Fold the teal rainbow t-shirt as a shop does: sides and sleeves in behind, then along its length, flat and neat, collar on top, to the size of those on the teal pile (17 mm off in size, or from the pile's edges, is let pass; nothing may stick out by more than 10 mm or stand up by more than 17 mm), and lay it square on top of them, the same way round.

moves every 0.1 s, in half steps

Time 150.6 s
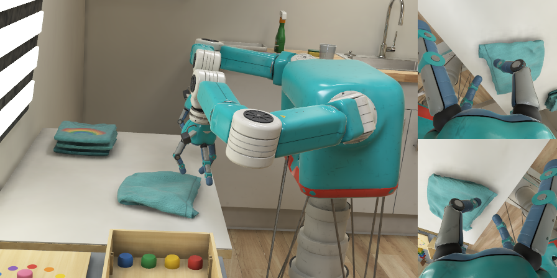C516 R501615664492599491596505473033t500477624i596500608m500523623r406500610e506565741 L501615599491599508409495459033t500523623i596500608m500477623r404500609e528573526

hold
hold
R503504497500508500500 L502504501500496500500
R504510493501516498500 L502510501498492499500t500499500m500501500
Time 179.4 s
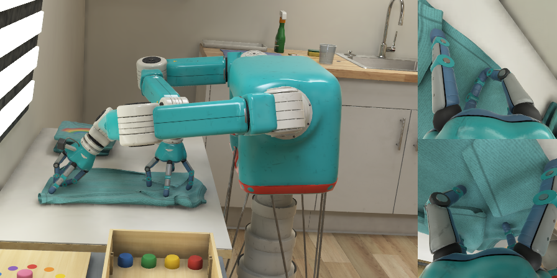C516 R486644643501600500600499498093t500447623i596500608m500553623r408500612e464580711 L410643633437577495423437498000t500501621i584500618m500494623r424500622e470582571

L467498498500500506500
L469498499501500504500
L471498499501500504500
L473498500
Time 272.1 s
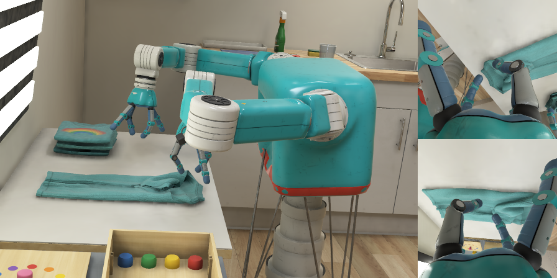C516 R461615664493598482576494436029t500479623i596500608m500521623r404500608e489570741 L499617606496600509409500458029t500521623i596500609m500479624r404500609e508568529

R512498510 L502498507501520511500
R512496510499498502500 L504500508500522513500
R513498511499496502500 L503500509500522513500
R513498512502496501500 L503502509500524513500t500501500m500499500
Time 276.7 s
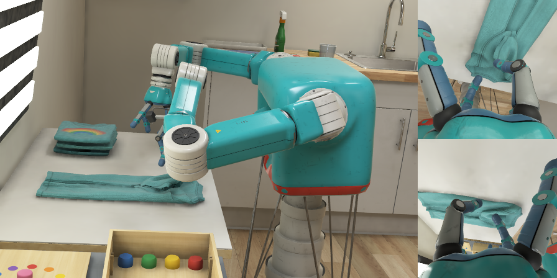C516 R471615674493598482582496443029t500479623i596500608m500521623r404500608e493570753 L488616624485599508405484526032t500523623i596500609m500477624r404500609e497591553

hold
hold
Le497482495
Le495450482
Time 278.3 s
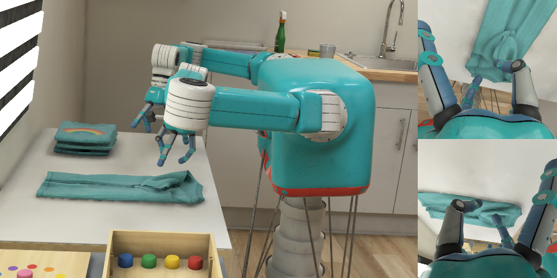C516 R472615675493598482582496443029t500479623i596500608m500521623r404500608e493570754 L488616625484598508406483529032t500523623i596500609m500477624r404500609e497564548

R513500504 L508506509503512505500
R515500505503498499500 L507508511503512505500
R515500507503498499500 L507510511502514507500
R515500507503496499500 L507512513501516509500
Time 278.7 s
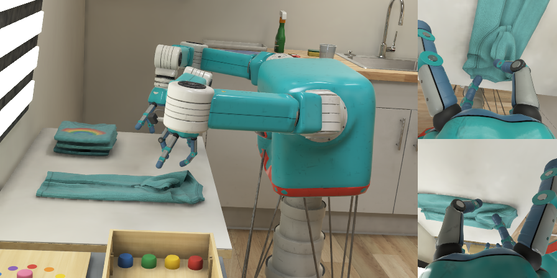C516 R474616676494599484583496445029t500479623i596500608m500521623r404500608e494570754 L489619627481598511409479536032t500523623i596500609m500477624r404500609e497565548

R519500506 L508514513504518508500
R519502506503496499500 L509516511504520508500
R518502508503496499500 L507520511503520509500
R520502508504496499500 L507520513503520509500
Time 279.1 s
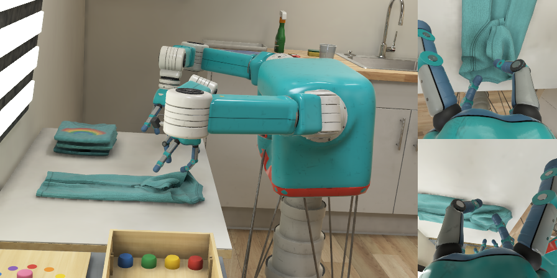C516 R478617677496599486585496447029t500479623i596500608m500521623r404500608e494570755 L490623630477596517418471550032t500523623i596500609m500477624r404500609e496569548

R522500509504496499500 L507522511503520509500
R523500507503496499500 L508524509503520509500
R523502507503496499500 L506524508503520509500
R522502509503496499500 L505524510504518508500
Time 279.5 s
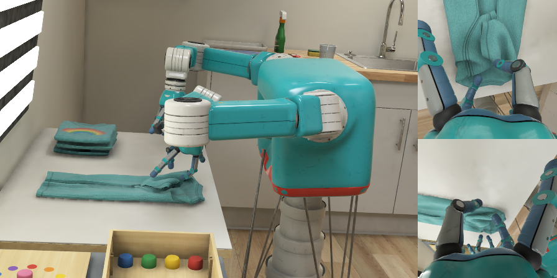C516 R483617679497599488587497450029t500479623i596500608m500521623r404500608e495570757 L491629632473594524429465561032t500523623i596500609m500477624r404500609e496573548

R520502508505496497500 L504522508504516508500
R521502507 L502522507505512506500e504512495
R521502507503496499500 L500522506505510506500e504512495
R522502509503496499500 L498522508503508505500
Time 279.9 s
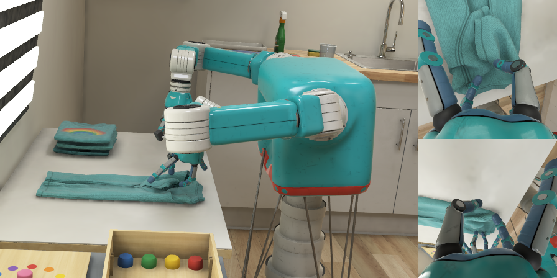C516 R488618681498600491588497453029t500479623i596500608m500521623r404500608e496570758 L491635634472591529437460566032t500523623i596500609m500477624r404500609e497576547

R520502508504496499500 L498522506503506503500
R518500508504496499500 L496516505503504503500
R517500505503496499500 L494508506
R517500505503498499500 L493502510500502500500
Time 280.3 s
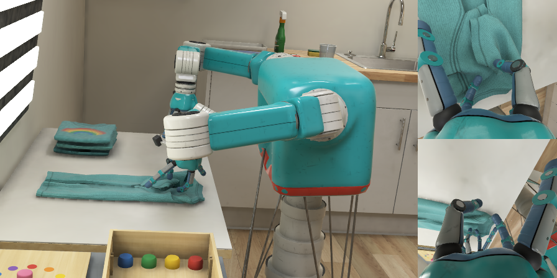C516 R491619683499600493589497455029t500479623i596500608m500521623r404500608e496570758 L489638636471591531439458567032t500523623i596500609m500477624r404500609e497580547

R517500507503498499500 L490498512
R515500505503498499500 L488498513
R511500504503498499500 L490498512
R510500503 L493498510
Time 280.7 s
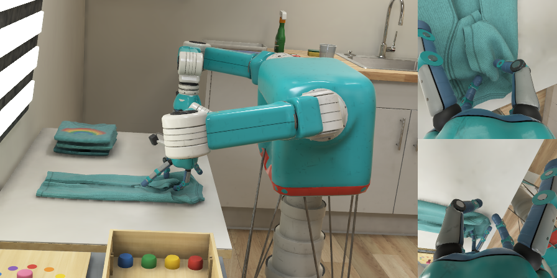C516 R494620684500600495590497456029t500479623i596500608m500521623r404500608e496570758 L487638638472591531439458567032t500523623i596500609m500477624r404500609e496580550

R508498502500498500500
L499498502
hold
hold
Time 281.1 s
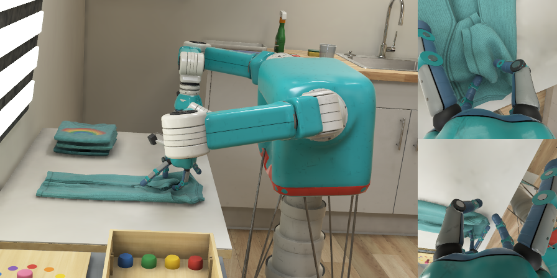C516 R494620684500600495590497457029t500479623i596500608m500521623r404500608e496570759 L486638639472591531439458567032t500523623i596500609m500477624r404500609e496580550

L499496502t500499499m500502499
L499494504t500494498i499500501m500509497
Lt500496500i501500500m500504500
Lt500497501m500504501
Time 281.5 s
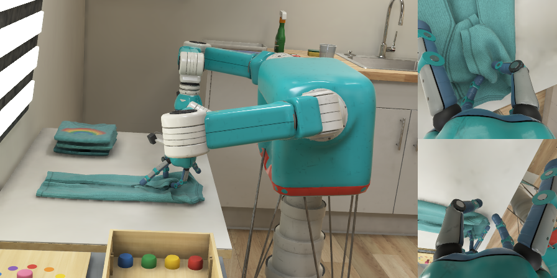C516 R494620684501600495590497457029t500479623i596500608m500521623r404500608e496570759 L486638639472591531439458567023t500519623i597500608m500482623r404500609e496580551

Lt500499500m500501500
Lt500488494i498500502m500518491r502500502
Lt500498500i501500499m500501500r500500499
Lt500494498i500500499m500510496r501500500
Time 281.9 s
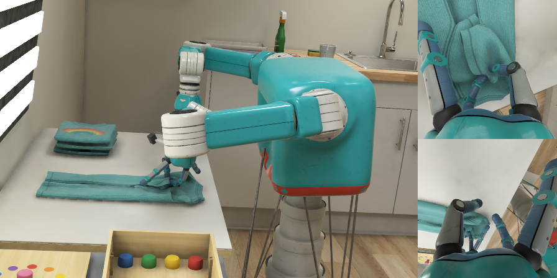C516 R494620684501600495590497457029t500479623i596500608m500521623r404500608e496570759 L486638639472591531439458567010t500513621i595500610m500490620r405500610e496580551

Lt500486492i498500502m500519487r502500502
Lt500476482i495500504m500532471r504500503
Lt500479484i495500504m500528475r505500504
Li495500504m500527476r505500504
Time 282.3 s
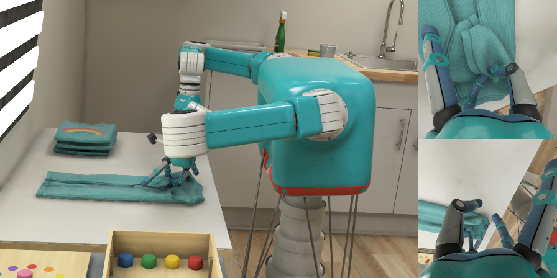C516 R494620684501600495590497457029t500479623i596500608m500521623r404500608e496570759 L486638639472591531439458567000t500509619i590500614m500495618r410500614e496580551

L501498496i495500504r506500504
L501498490498500499500r504500502
L502496486497500497500r502500502
L503496484495500496500r504500502
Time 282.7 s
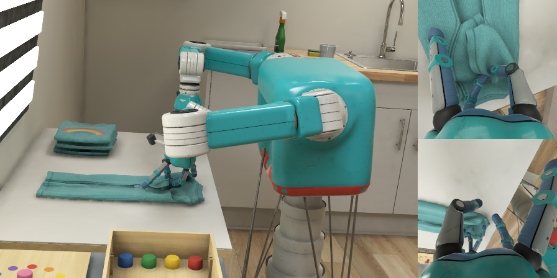C516 R494620684501600495590497457029t500479623i596500608m500521623r404500608e496570759 L486638637473591530438460568000t500509619i586500617m500495618r415500617e496579549

L502496482495500496500r505500503
L502498482495500496500
L502498482495500496500r504500502
L503502482495500494500
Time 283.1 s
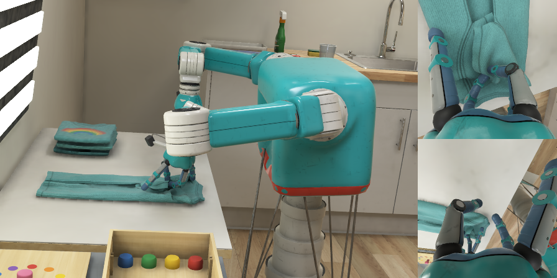C516 R494620684501600495590497457029t500479623i596500608m500521623r404500608e496570759 L486638633475593526437464569000t500509619i585500617m500495618r420500620e497578547

L503504482495500494500
L503504484495500496500r502500501
L502504488r502500501
L501504490497500497500r502500501
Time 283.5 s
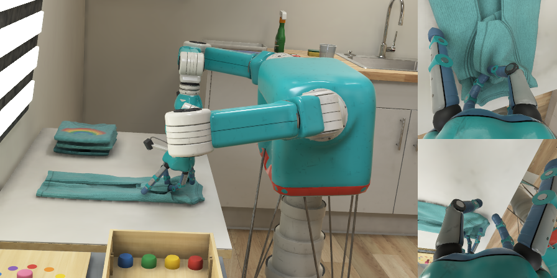C516 R494620684501600495590497457029t500479623i596500608m500521623r404500608e496570759 L487639630478595524436468570000t500509619i585500617m500495618r423500621e498578545

hold
hold
Lr501500500
hold
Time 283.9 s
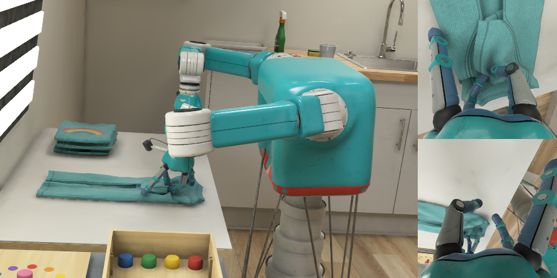C516 R494620684501600495590497457029t500479623i596500608m500521623r404500608e496570759 L487640629479595523436469570000t500509619i585500617m500495618r424500622e498578545

Lt500480485
Lt500486491i502500498m500519486r495500497
Lt500500499i505500497m500500499r486500492
Lt500511504i510500492m500486505r485500491
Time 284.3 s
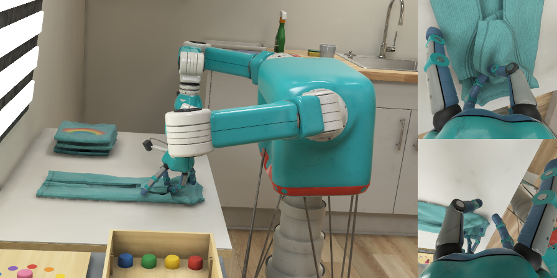C516 R494620684501600495590497457029t500479623i596500608m500521623r404500608e496570759 L487640629479595523436469570003t500510620i588500615m500494618r416500617e498578545

Lt500513504m500483505r485500490
Lt500512504i507500494m500484505r490500493
Lt500504501m500492502
Lm500498501
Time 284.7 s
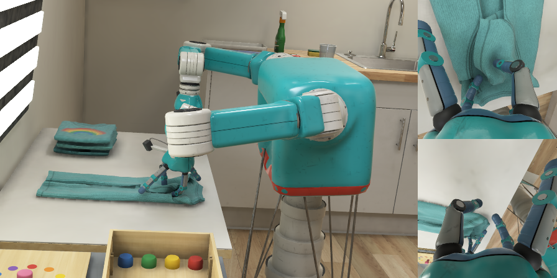C516 R494620684501600495590497457029t500479623i596500608m500521623r404500608e496570759 L487640629479595523436469570030t500522624i596500609m500478623r404500609e498578545

L503496499
R503498499500494500500 L507492492500498500500
R503498499502488501500 L511490485500496500500r499500499
R503498499502486501500 L512488483500494500500
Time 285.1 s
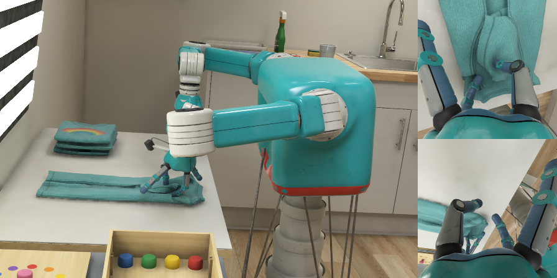C516 R495620684501600495592497461029t500479623i596500608m500521623r404500608e496570758 L488639627479595522435469570029t500522624i596500608m500479624r405500609e499577544

R500498500500486500500 L511486485500492500500
R500498500500484500500 L510484488499488497500
R503498499502480501500 L509480490498484493500
R503498497502480501500 L507478492497480491500e497480503
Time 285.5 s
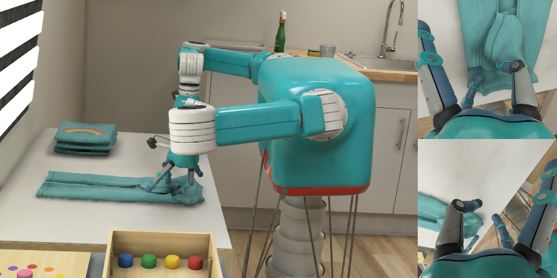C516 R495620683501600496597498475029t500479623i596500608m500521623r404500608e496571758 L490636624480596519427472562029t500522624i597500608m500479624r405500610e500575542

R502498494502480501500 L507478492497480491500
R502500494501478503500 L507478492495480490500
R502500494501476503500 L507478492495478490500
R502500492502474501500 L508478494497476491500
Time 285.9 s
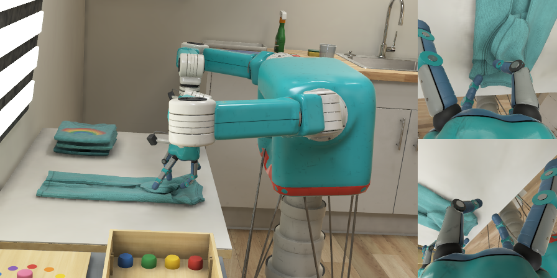C516 R495621682501600498600499492029t500479623i596500608m500521623r404500608e495571756 L491631622485598513416480550029t500522624i597500608m500479624r405500610e499571543

R502500492502474501500 L508480494497476491500
R503500490502474501500 L508484494495476490500
R501502490502472501500 L508488496495476490500
R501502490502472501500 L509492497499472491500
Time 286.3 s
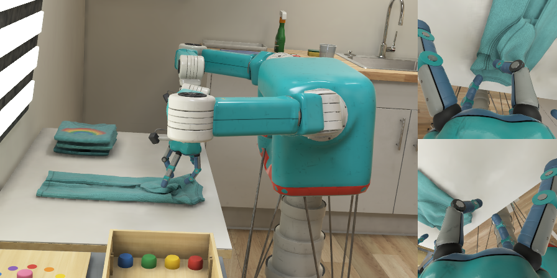C516 R495621680501600499599499513029t500479623i596500608m500521623r404500608e493572753 L493629621490599508406488533029t500522624i597500608m500479624r405500610e498570544

R503502490502472501500 L511496497500466494500
R504502489502472501500 L511498497497464495500
R502502486500474500500 L511498497497464495500
R503502484500480500500 L509498497499464496500
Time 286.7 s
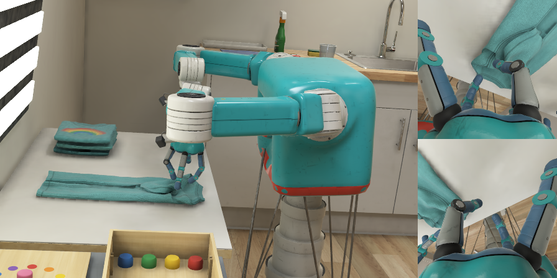C516 R495622677501600500595499533029t500479623i596500608m500521623r404500608e492572750 L495629620493600504401492507029t500522624i597500608m500479624r405500610e498570545

R503504482500488500500 L511498497499464496500
R504504480499492502500 L511498499499466496500e498496508
R503504478499492502500 L509498499499468496500
R504504474500492500500 L508498496499468496500
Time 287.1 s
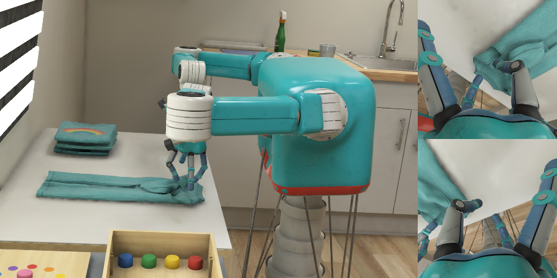C516 R495624674500600500592500538029t500479623i596500608m500521623r404500608e490573745 L497629620495600503401495484029t500522624i597500608m500479624r405500610e497570546

R505506472500492500500 L509498497499470496500
R503506471500492500500 L509496499499472497500
R503506470500492500500 L506496500499474497500
R503504470500492500500 L506498500499476496500
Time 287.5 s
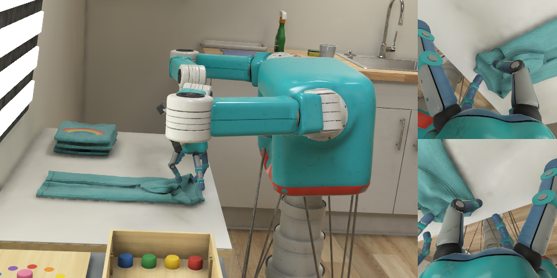C516 R496626667500600500590500544029t500479623i596500608m500521623r404500608e488575739 L498629619497600501407498463029t500522624i597500608m500479624r405500610e497570546

R505504470500494500500 L507498498499478496500
R505506472500494500500 L507498498499480497500
R505506472499494502500 L504496499498484499500
R504504474499494502500 L504496501500492500500
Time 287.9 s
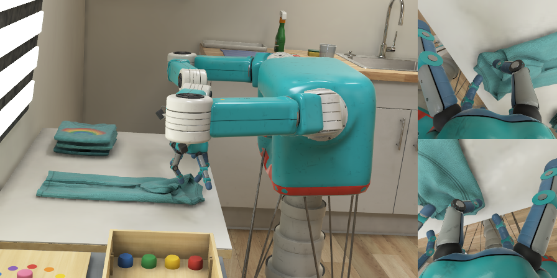C516 R496627660500600500587500549029t500479623i596500608m500521623r404500608e486576732 L499629619500600500414499448029t500522624i597500608m500479624r405500610e497571547

R503504476500496500500 L502498501500498500500
R503504478500496500500
R502502480500496500500
hold
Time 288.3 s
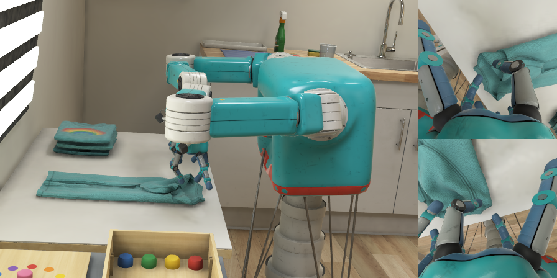C516 R497629655500600500586500552029t500479623i596500608m500521623r404500608e486577727 L499629619500600500415500448029t500522624i597500608m500479624r405500610e497571547

hold
R502498501
hold
R503498499500498500500 L502498501500498500500
R503504497500492500500e499496497 L502502501500492500500
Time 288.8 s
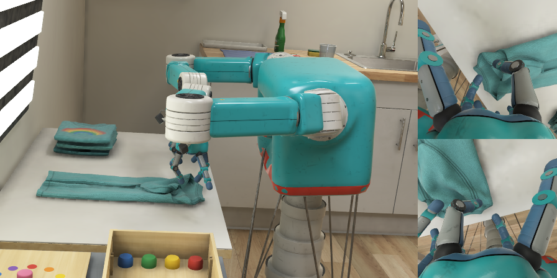C516 R497629655500600500585500553029t500479623i596500608m500521623r404500608e485577726 L499629619500600500415500447029t500522624i597500608m500479624r405500610e497571547

R502510494500484500500 L501508503500484500500
R500514492500478500500 L503514503500476500500
R503518490500474500500 L503518505500472500500
R503520490500474500500 L503520503500470500500
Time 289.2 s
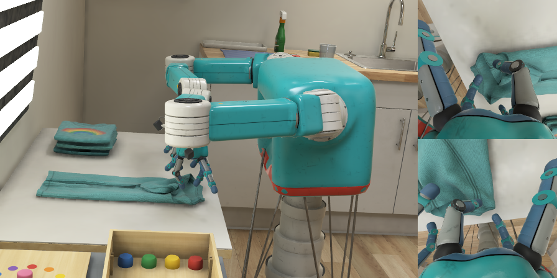C516 R497633653500600500575500567029t500479623i596500608m500521623r404500608e485578725 L499633620500600500426500432029t500522624i597500608m500479624r405500610e497573548

R503518490500474500500 L503520503500470500500
R502516492500476500500 L503516503500474500500
R502514494500482500500 L501514503500480500500e499506502
R503516497500490500500 L501516503500488500500
